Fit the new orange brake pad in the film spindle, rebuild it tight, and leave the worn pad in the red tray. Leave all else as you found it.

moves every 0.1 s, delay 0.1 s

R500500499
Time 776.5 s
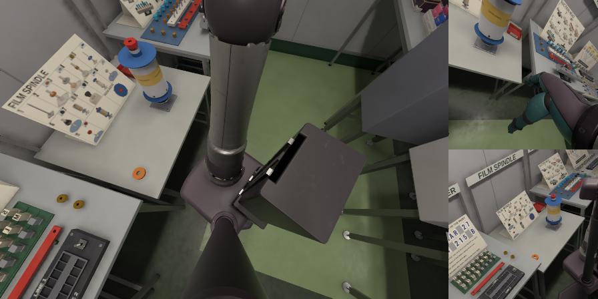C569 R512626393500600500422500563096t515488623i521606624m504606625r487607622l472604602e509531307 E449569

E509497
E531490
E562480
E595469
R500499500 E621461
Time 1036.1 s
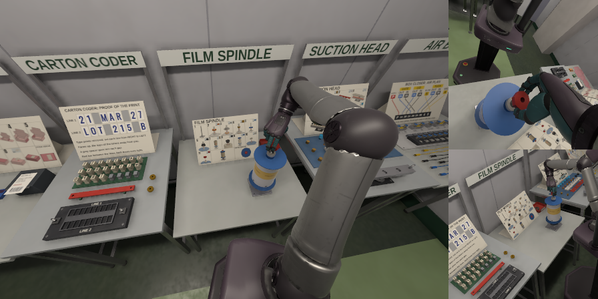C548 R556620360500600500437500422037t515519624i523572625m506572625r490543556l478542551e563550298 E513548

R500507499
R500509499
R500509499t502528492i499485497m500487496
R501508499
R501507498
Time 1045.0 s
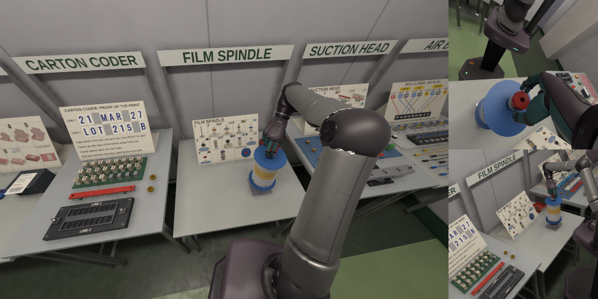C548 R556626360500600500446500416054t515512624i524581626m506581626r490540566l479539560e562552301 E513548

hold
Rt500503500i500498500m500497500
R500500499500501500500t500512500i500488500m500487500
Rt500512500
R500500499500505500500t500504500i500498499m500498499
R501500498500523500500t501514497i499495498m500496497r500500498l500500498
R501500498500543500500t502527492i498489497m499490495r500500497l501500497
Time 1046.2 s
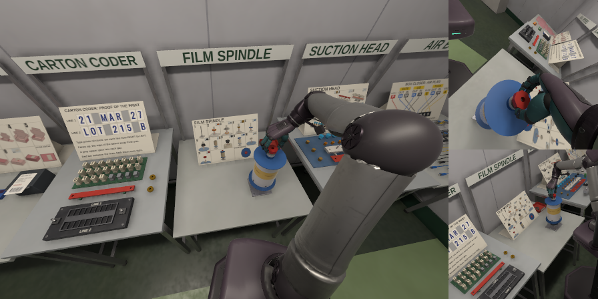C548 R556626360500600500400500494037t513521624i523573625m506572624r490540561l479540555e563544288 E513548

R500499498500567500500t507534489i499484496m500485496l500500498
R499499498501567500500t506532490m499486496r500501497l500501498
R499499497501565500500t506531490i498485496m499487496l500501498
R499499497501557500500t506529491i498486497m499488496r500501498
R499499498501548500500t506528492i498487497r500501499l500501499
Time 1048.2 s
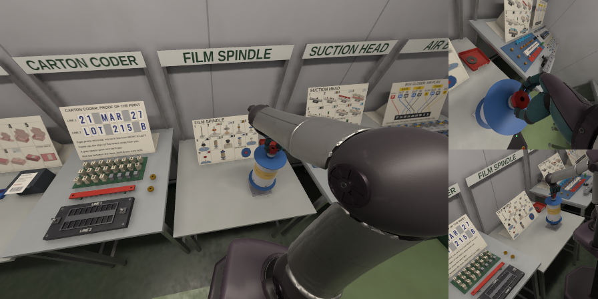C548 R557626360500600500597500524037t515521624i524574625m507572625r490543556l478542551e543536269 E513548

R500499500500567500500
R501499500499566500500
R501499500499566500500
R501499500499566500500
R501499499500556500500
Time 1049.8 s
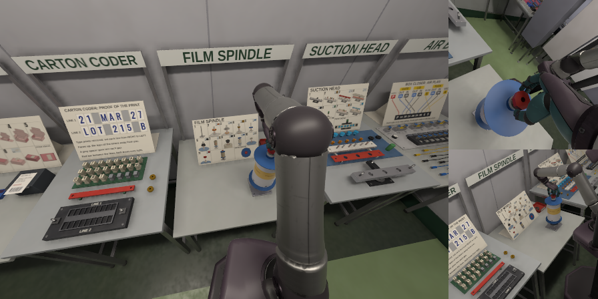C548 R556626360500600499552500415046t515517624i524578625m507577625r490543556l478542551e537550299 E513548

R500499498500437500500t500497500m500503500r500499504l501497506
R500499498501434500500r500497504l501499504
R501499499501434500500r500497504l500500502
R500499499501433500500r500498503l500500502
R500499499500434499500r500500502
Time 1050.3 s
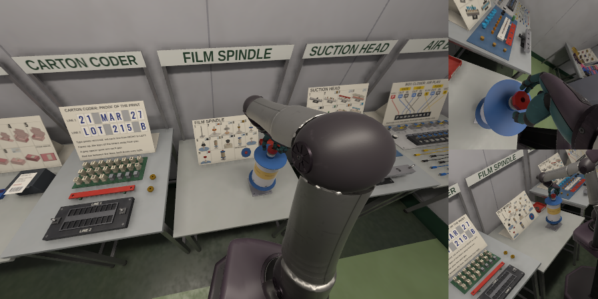C548 R557626360499600500600501496054t515512624i524581625m506581625r490540563l478540557e538540280 E513548

R500499498501434499500r500500502
R499499498501435500500l501500501
R500499498501444500500r500500502
R501498498501455500500
R501499499501462500500l500499501
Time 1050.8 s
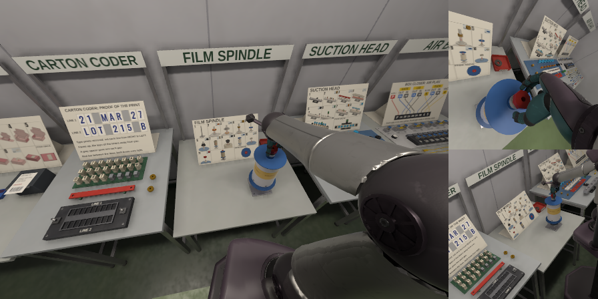C548 R556626360500600499561501579054t515512624i524581625m506581625r490540566l479540559e545534259 E513548

R501499499501465500500
R501499499501468500500
R501498499501469500500
R501499500501470500500
R501499500501470500500
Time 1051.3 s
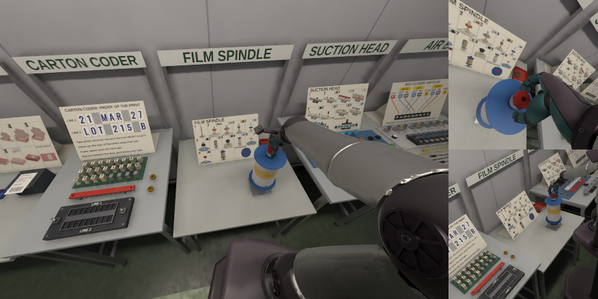C548 R556626360501600499508501600054t515512624i524581625m506581625r490540566l478539560e547534254 E513548

R501499500500468501500
R501499499500464501500
R501499499501462501500
R500499500501456501500
R500499500501448500500
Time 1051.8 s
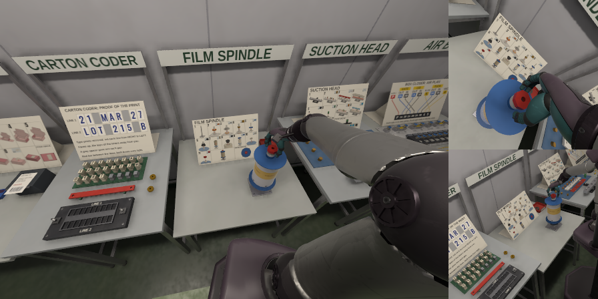C548 R556626360500600499461501592054t515512624i524581625m506581625r490540566l478539560e549534259 E513548

R500499500501440500500
R501499499500435501500
R501500499500434501500
R502500498499434500500
R501500498499434500500
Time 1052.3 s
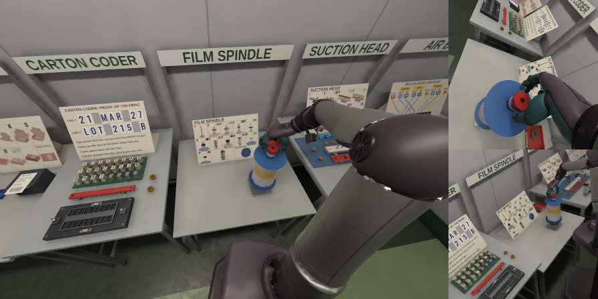C548 R556626360500600501403500522054t515512624i524581625m506581625r490540566l478539560e557539278 E513548

R501500498499434500500
R501501498499434500500
R501500498499434499500
R500500499499444499500
R500499499499465499500
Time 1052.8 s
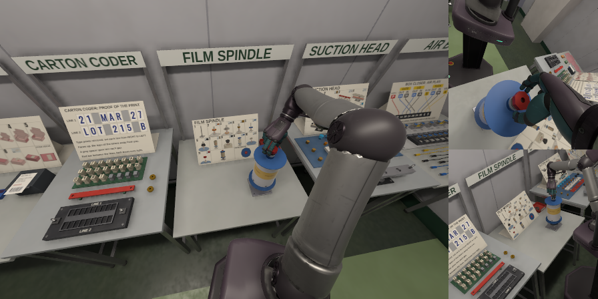C548 R556626360499600501430500429054t515512624i524581625m506581625r490540566l478539560e563549297 E513548

hold
hold
R501500499
hold
hold
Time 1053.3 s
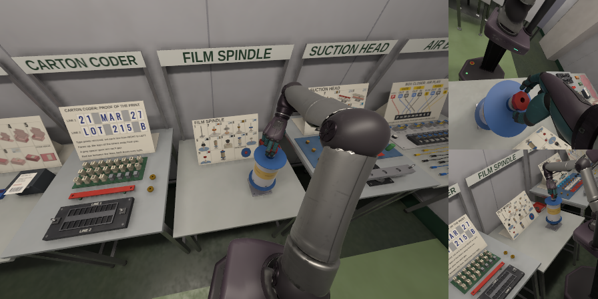C548 R556626360500600500447500415054t515512624i524581625m506581625r490540566l478539560e562552301 E513548

R501499499500501500500t500505500i500495500m500495500
Rt500512500i500488500m500488500
R501499499500502500500t500512500i500488500m500488500
R500500498500506500500t500505500i499498500m500498500r500501499
R500500498501523500500t502516496i498494498m500495497r500501498l501501498
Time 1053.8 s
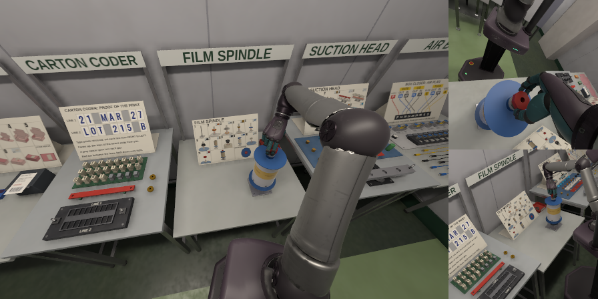C548 R556626360500600500445499417040t515518625i525573626m507573626r490540566l478539560e563552301 E513548

R501500499501542500500t503529491i498488496m499489495r500500497
R501500498500557500500t505535489i498484496m499486495r500500497l501500497
R501499498500564500500t505535488i498482495m499484495r500500497l501500497
R500499498500566501500t505534489r500500497
R500499498500567501500m500485495r500500497l500500498e483476455
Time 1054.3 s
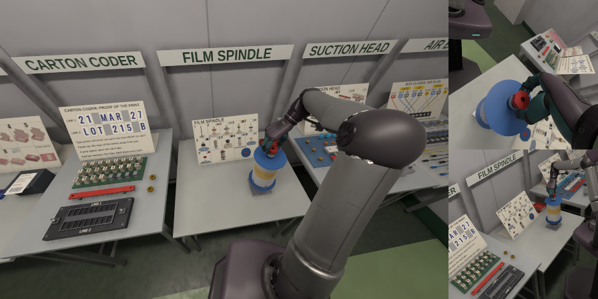C548 R556626360501600500403501474037t513521624i523573625m506572624r490540562l479539556e563546292 E513548

R500499498500567501500t506534489i499482496r500500497l500500498
R500499498501567500500
R499499498501566500500t506532490i498484496m500487496r500501497l500501498
R499499498501565500500t506531491i498485496l500501498
R499499498501557500500t506529492i498485497m500488497
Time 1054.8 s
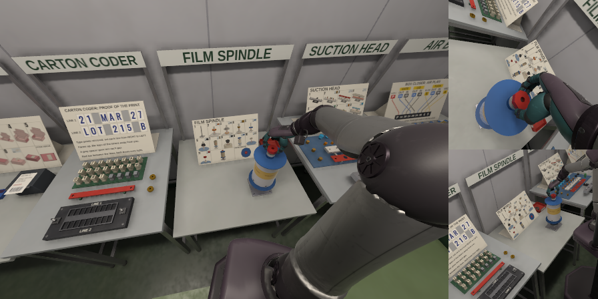C548 R556626360501600499435501576037t513520624i524573625m506572625r490541558l479540553e552536267 E513548

R499499498501548500500i498486497r500501498l500501499
R499499498500542500500t506528492i498486497l500501499
R499500498500537500500t506527493r499501499
R499500498501533500500t506526493m499488496r499502499l500501499
R499500498501531500500
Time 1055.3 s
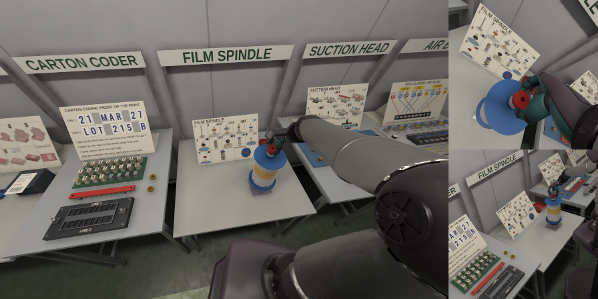C548 R557626360500600499490501600037t514521624i524573625m507573625r490542556l478541551e548534257 E513548

R498499498500530500500
R498500499500530500500
R499500499500531499500
R499499499500533499500
R499499499500534499500
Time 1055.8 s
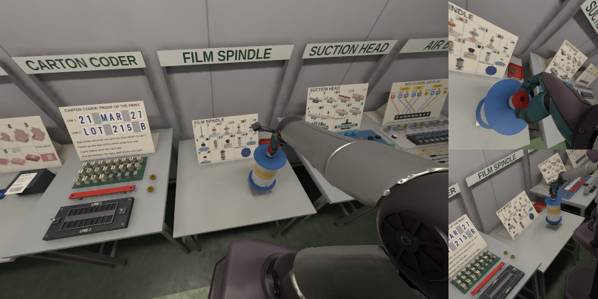C548 R556626360500600499537501593037t514521624i523574625m506573625r490543556l478542551e547534254 E513548

R499499499500539499500t504527492
R499499499500549499500
R499499500500559499500
R499499500500564499500
R500499500500566499500
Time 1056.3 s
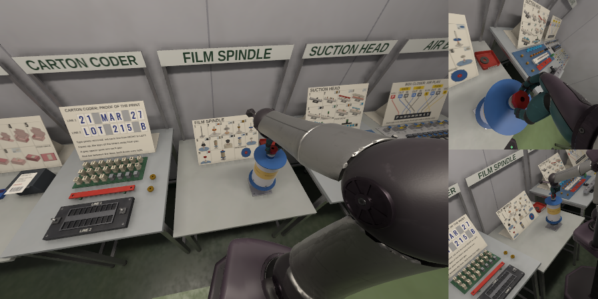C548 R557626360500600499589501545037t514521624i524574625m506573625r490543556l478542551e544535264 E513548

R500499500500566499500
R500499500500566500500
R500499499500566500500
R501499499500567500500
R501499499499567500500
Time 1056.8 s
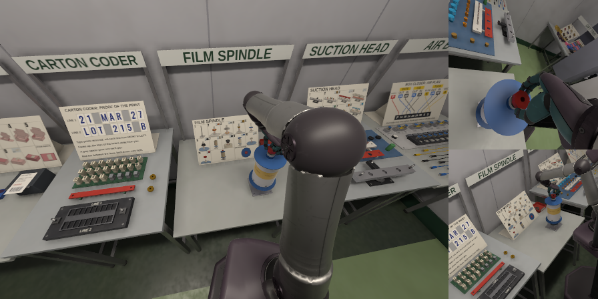C548 R556626360500600501585500447037t514521624i524574625m506573625r490543556l478542551e537543287 E513548

R501499499499558500500
R501499499499536500500
hold
Rt504526493
Rt504519496i499489498m500492498
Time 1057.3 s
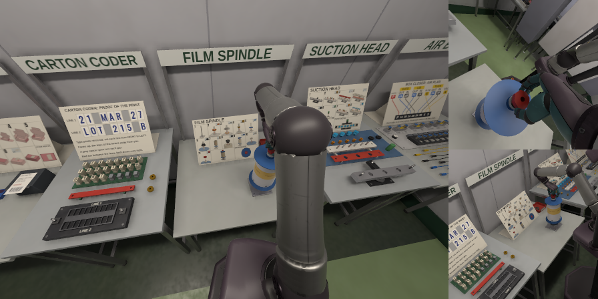C548 R556626360500600500538500407037t514521624i524574625m506572625r490543556l478542551e537550300 E513548

R501499498500501501500t504522494i499487497m500491497
Rt504525493i499486497m500489497
Rt504528492i498484496m500488496
Rt502518496i499491498m500493498
R502499499500499500500t500503500i500498500m500499500
Rt500498500i500502500m500502500
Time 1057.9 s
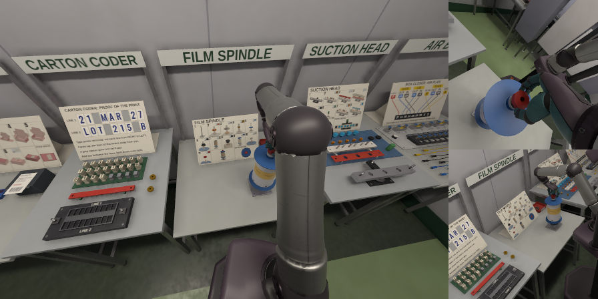C548 R556626360500600500537500407038t515520624i524574625m506572625r490543556l478542551e537550300 E513548

R501499499500498500500t500496500i500504500m500504500
R501499499500490500500t500493500i500508500m500508500r500499501l500499501
R500500499500471500500t501493500m500508500r500499502l501497503
R500500498501452500500t501496500i500503500m500504500r500498506l500499504
R500499498501440500500r500499504l501498504
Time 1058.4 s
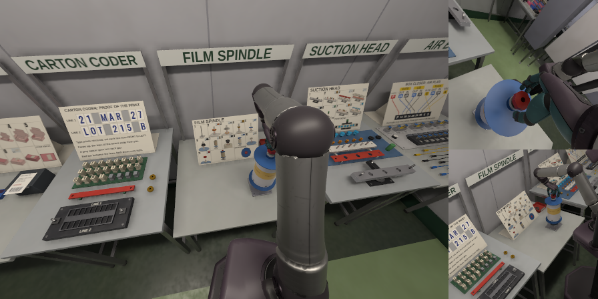C548 R556626360500600499556500417054t515512624i524582626m506581625r490542557l478540553e537549298 E513548

R500498498500436500500t500501500r500499507l501499505
R500499499500434499500
R500499499500434499500r500499504l501500503
R500499499501433500500r500500502
R500499499501433500500l500500501
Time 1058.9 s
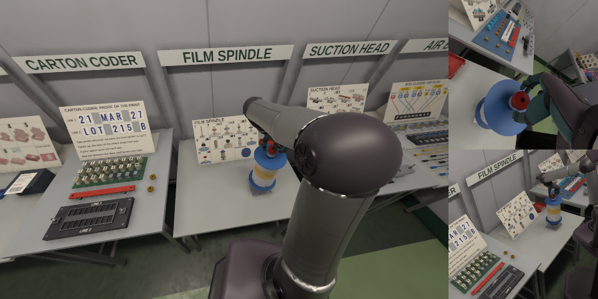C548 R557626360500600499600500502053t515513624i524581626m506581625r490540565l479539559e539539279 E513548

R500499498501434500500
R500499498501438499500
R500499498501448500500
R500499498501457500500
R500499499501463500500
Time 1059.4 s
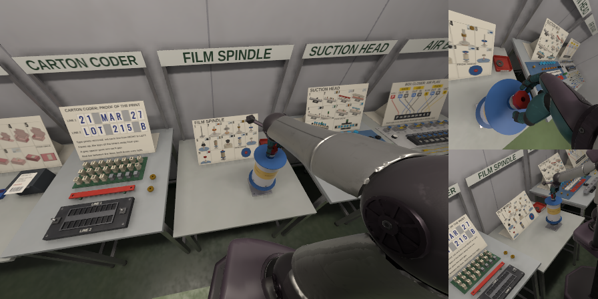C548 R556626360500600499558501581053t515513624i524581626m506581625r490541566l478539559e546534258 E513548

R501499499501466500500
R501499499501468500500
R502499499501470500500
R502499500501471500500
R501499500500470500500
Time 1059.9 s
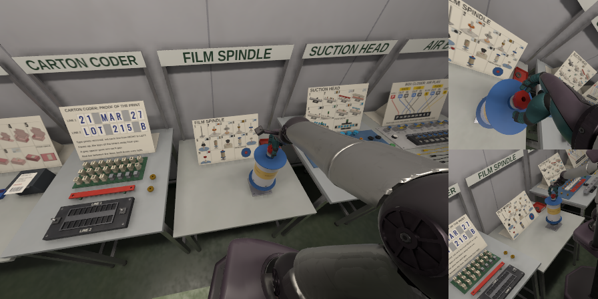C548 R556626360501600499511501599053t515513624i524581626m506581625r490541566l478539559e547534254 E513548

R501499500500467501500
R500499499500464501500
R500499500501462501500
R500499500501455501500
R501499500501446501500
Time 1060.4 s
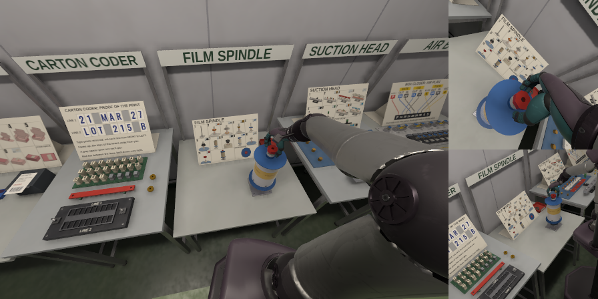C548 R556626360501600499458501591053t515513624i524581626m506581625r490541566l478539559e549534260 E513548

R501499499501438501500
R501500499500435501500
R501500498500434500500
R501500498500434500500
R501500498499434500500
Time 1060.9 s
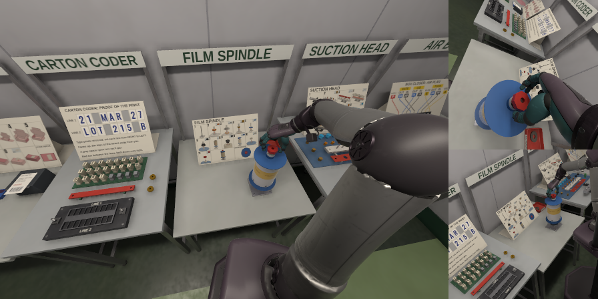C548 R556626360500600501402500518053t515513624i524581626m506581625r490541566l478539559e558539279 E513548

R501500498499434500500
R501500499499434499500
R501500499499434499500
R500500499499448499500
R500500499499470499500
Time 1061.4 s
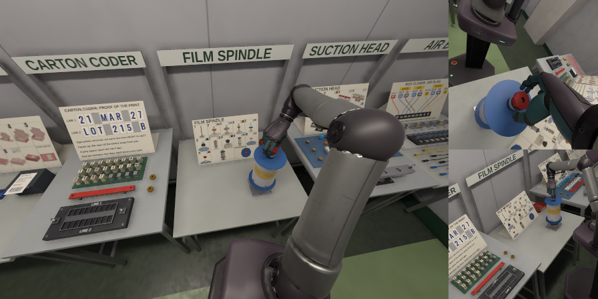C548 R556626360499600501433500426053t515513624i524581626m506581625r490541566l478539559e564550297 E513548

hold
hold
hold
Rt500501500i500499500m500499500
Rt500512500i500488500m500488500
R500499499500501500500
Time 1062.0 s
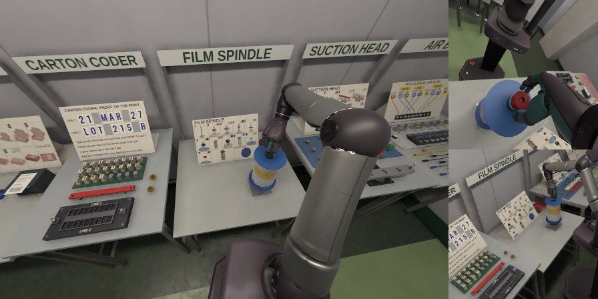C548 R556626360500600500446500416052t515513624i524580626m506580625r490541566l478539559e563552301 E513548

R500499499500502500500t500503500i499498500m500499500
R501499499500506500500t501513497i499496498m500497498r500500498l500500499
R501500498500523500500t502526493i498489497m500491496r500500497l501500497
R501500498500542500500t503534489i498483496m500485495e501488482
R500499497500557500500r500500497l501501497
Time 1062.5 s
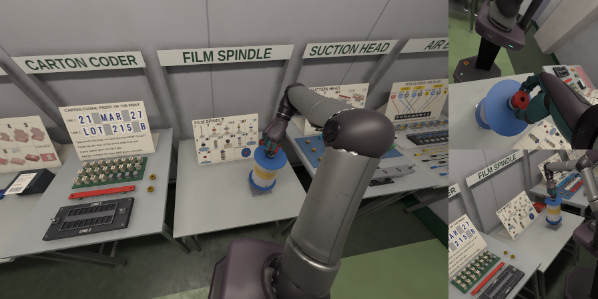C548 R556626360500600500433500426038t514521624i524574625m506573624r490541564l479539557e563551299 E513548

R500499498500564500500t505534489i498481496m500484495r500500497l501501497
R500499498501566501500t506535488i498482496
R500499498501567501500r500500497l500500498
R500499498501567500500t506533489i498484496m499486496l500500498
R500499498500567500500t506531490i498485496r500501497
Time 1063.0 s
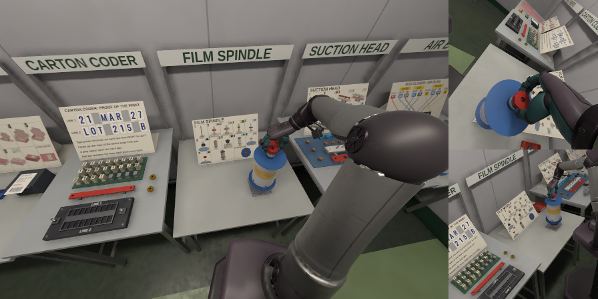C548 R556626360500600500403500525037t513521624i524573625m506573625r490540559l479540553e559540280 E513548

R499499498500566500500t506530491m499487496l500501498
R499499498501565500500t506528492i498486497r500501498
R500499498501557500500m500488496r500501498
R500499498501548500500t506527493l500501499
R500500498501542500500m500488497r500501499
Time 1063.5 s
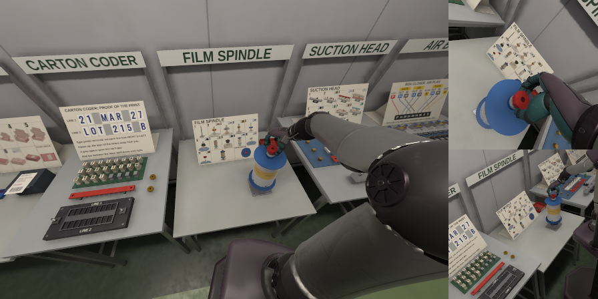C548 R557626360500600499456501590037t514521624i524574625m506573625r490542557l478541551e551535263 E513548

R499500498501538500500t506526493m500489497r499501499
R499499498500534499500
R499500499500530499500
R499500499500529500500
R499500499501530500500
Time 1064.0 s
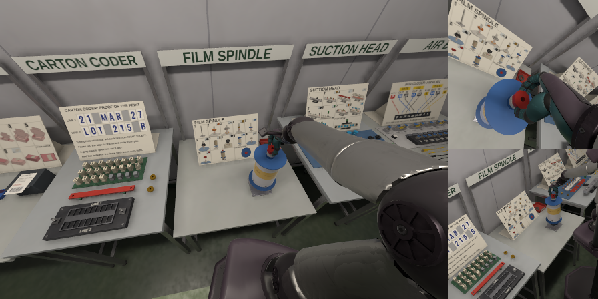C548 R557626360500600499509501600037t515521624i524574625m506573625r489543556l478542551e547534255 E513548

R499500499500531500500t504527492m500488496
R499499499500533499500
R499499499500535499500
R499499499500539499500
R499499500500549499500
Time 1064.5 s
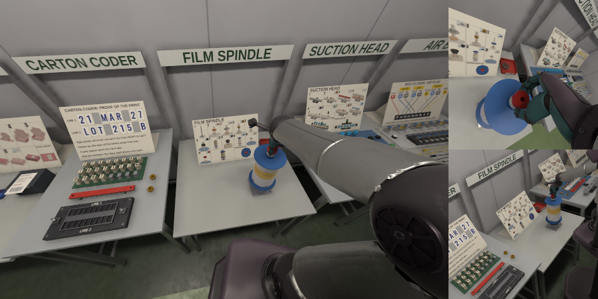C548 R556626360500600499556501583037t515521624i524574626m506573625r489543556l478542551e546534256 E513548

R500499500500558499500
R500499500500564499500
R500499500500566499500
R500499500500567499500
R500499500500567500500
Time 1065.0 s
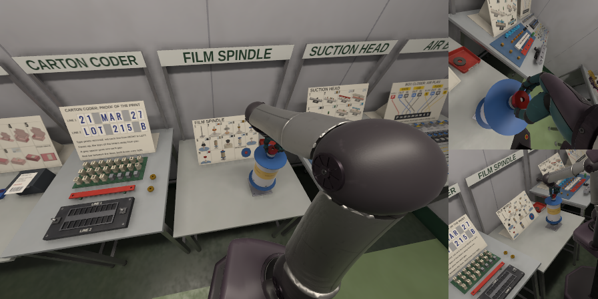C548 R557626360500600500600500506037t515521624i524574626m506573625r489543556l478542551e542537273 E513548

R501499499500566500500
R501499499500566500500
R501499499499566500500
R501499499499558500500
R501499499499537500500
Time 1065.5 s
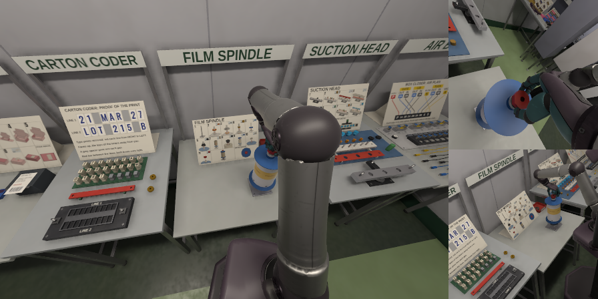C548 R556627360500600500557500418037t515521624i524574626m506573625r489543556l478542551e537547295 E513548

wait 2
Rt503522494i499488497m500491497r500501500
hold
Rt502514498i499492499m500494499
R501499499500499500500t500503500i500499500m500499500r500499500
Rt500499500i500502500m500502500
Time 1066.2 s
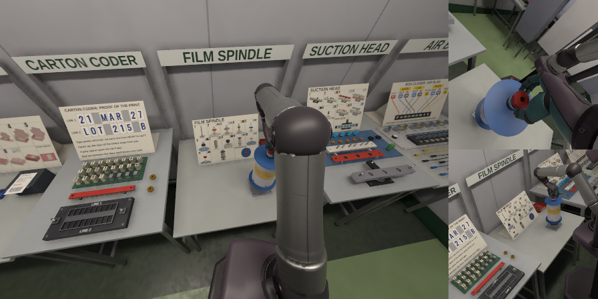C548 R556627360500600499537499407038t515520624i524574625m506573625r490543556l478542551e537551300 E513548

R501499499500498500500t500497500i500504500m500504500
R501500499500490501500t500492500i500508500m500508500r500500501l500499501
R501500498501471501500t500492500i499507500m500508500r500499502
R501499498501452500500t500495500i499503500m500504500r500498506l500499504
R500499498500440500500t500499500i500499500r500499504
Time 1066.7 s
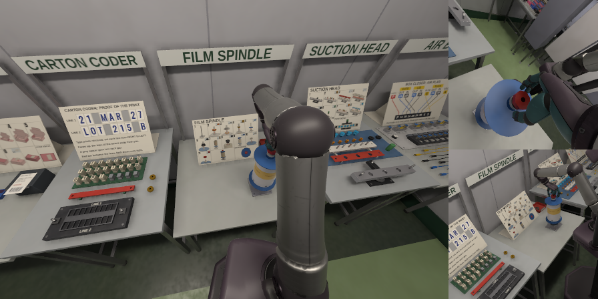C548 R557627360499600500556500417055t515512625i524582626m506582625r490542557l478541552e537549298 E513548

R500499499500436499500t500501500m500499500l501499506
R500499499500434499500r500500502
R500499499500434500500l501499504
R500499498500433500500r500500502
R500499499501433500500r500500502
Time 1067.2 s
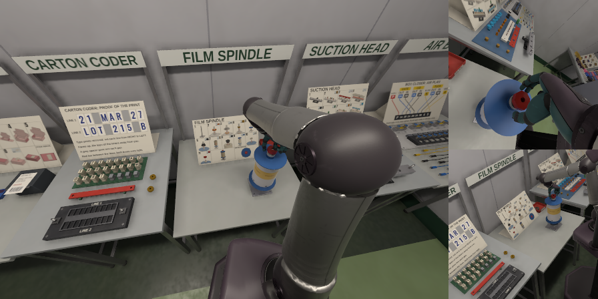C548 R557627360499600499600501502054t515512625i524581626m506581625r490540563l479539558e539539279 E513548

R500499498501433500500r500500502
R500499498501438500500r500500502
R500499498501448500500r500500502
R500499499501458500500
R500499499501463500500
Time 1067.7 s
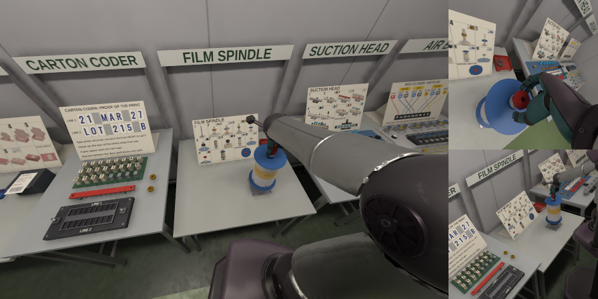C548 R556627360500600499558501582054t515512625i524581626m506581625r490540566l479539559e546534259 E513548

R501499499501466500500
R501499499501468500500
R502498499501470500500
R502499499501471500500
R502499500501470500500
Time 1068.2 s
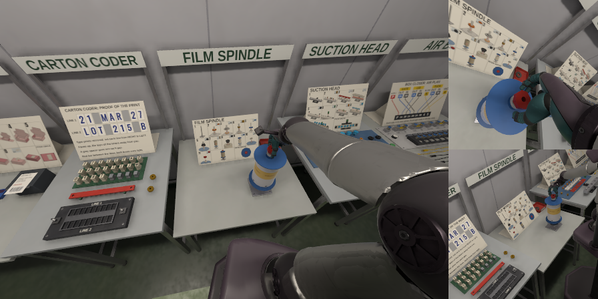C548 R556627360501600499511501599054t515512625i524581626m506581625r490540566l479539559e547534254 E513548

R501500500501467501500
R500499500501464501500
R500498500501462501500
R500498500501455500500
R500499499500445500500
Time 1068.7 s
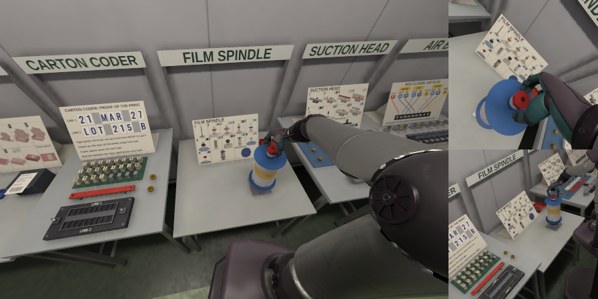C548 R556626360500600500459500591054t515512625i524581626m506581625r490540566l479539559e549534260 E513548

R500500499500438501500
R501500499500435501500
R501500499500434501500
R501500498500434500500
R501500498499434500500
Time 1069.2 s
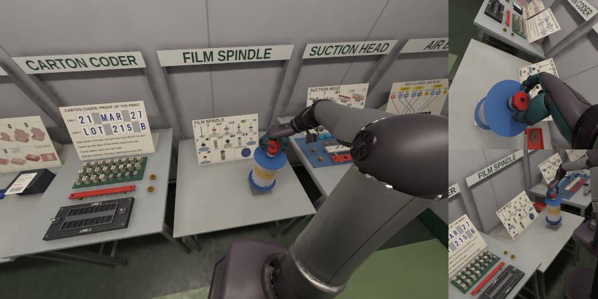C548 R556626360500600501402500518054t515512625i524581626m506581625r490540566l479539559e559540279 E513548

R501500498499434500500
R501500498499434499500e503525543
R501500498499434499500
R500500499499448499500
R500500499499470499500
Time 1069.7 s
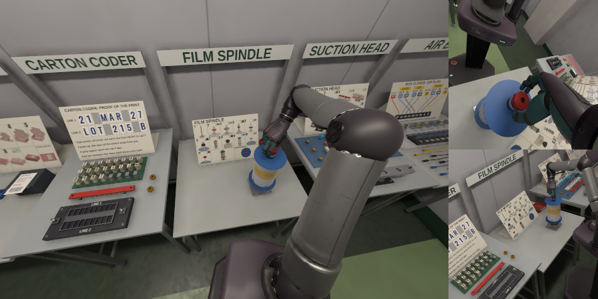C548 R556626360499600501433500426054t515512625i524581626m506581625r490540566l479539559e563550297 E513548

hold
hold
hold
Rt500501500i500499500m500499500
Rt500512500i500488500m500488500
R501499499500501500500
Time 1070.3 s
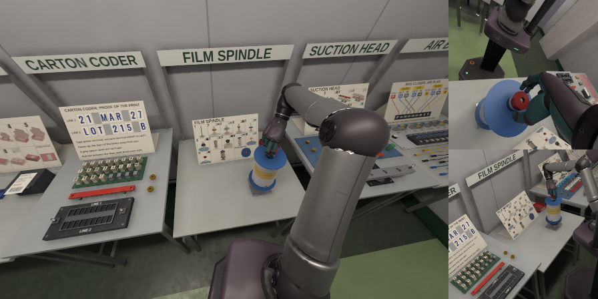C548 R556626360500600500446500416053t515512625i524581626m506581625r490540566l479539559e562552301 E513548

R501499499500502500500t500511500i500494500m500493500
R501499499500506500500t500505499i499496499m500498499
R501500499500523500500t501519495i498489497m500491497r500500498l500500498
R500500498500542500500t503531490i498482495m500485494r500500497l501500497
R501499498500557500500t504534489i498481495m500484494
